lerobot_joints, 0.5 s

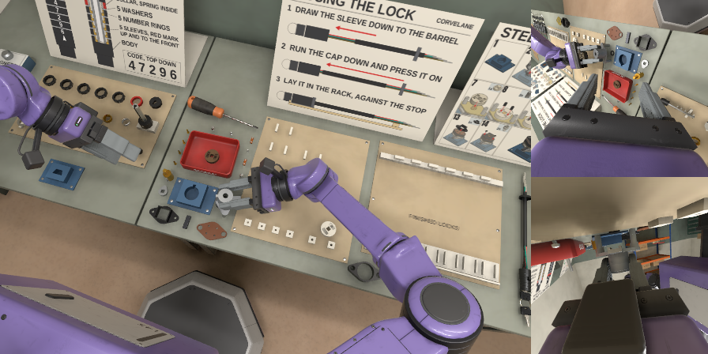R joints 85 47 65 97 148 66 -129, 408 -49 58, -38 86 -34, -91 -41 0, 34. L joints 142 76 38 132 -37 -61 59, 388 155 176, 5 -64 -77, -6 77 -64, 74. Torso joints 706. Base. Camera 218 -217 787, 34 13 -93, 34 -94 0
{"right_j1.pos": 84.9, "right_j2.pos": 47.3, "right_j3.pos": 65.0, "right_j4.pos": 96.8, "right_j5.pos": 148.0, "right_j6.pos": 66.5, "right_j7.pos": -129.3, "right_grip.pos": 36, "left_j1.pos": 142.0, "left_j2.pos": 76.2, "left_j3.pos": 38.5, "left_j4.pos": 131.9, "left_j5.pos": -37.3, "left_j6.pos": -61.0, "left_j7.pos": 59.1, "left_grip.pos": 78, "t1.pos": 706.1, "forward.pos": 0.0, "left.pos": 0.0, "turn_left.pos": 0.0}

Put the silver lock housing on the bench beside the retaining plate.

{"right_j1.pos": 79.5, "right_j2.pos": 47.4, "right_j3.pos": 69.0, "right_j4.pos": 94.0, "right_j5.pos": 148.3, "right_j6.pos": 70.7, "right_j7.pos": -133.0, "right_grip.pos": 0, "left_j1.pos": 141.8, "left_j2.pos": 76.2, "left_j3.pos": 38.4, "left_j4.pos": 131.9, "left_j5.pos": -37.5, "left_j6.pos": -60.8, "left_j7.pos": 59.0, "left_grip.pos": 78, "t1.pos": 707.8, "forward.pos": 0.1, "left.pos": 0.1, "turn_left.pos": 0.0}
